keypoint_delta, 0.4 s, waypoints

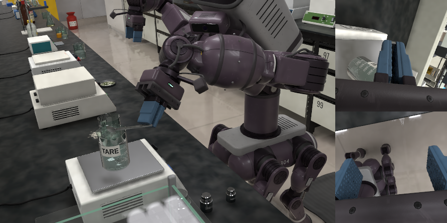R -183 349 1617, -17 98 -7, -42 0 91, 94. L -64 328 679, -40 65 -65, -60 -72 -36, 5. Camera 574, -3 42 91, 100 7 0

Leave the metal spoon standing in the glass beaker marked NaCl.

R500500500 L509520517477448482470445468
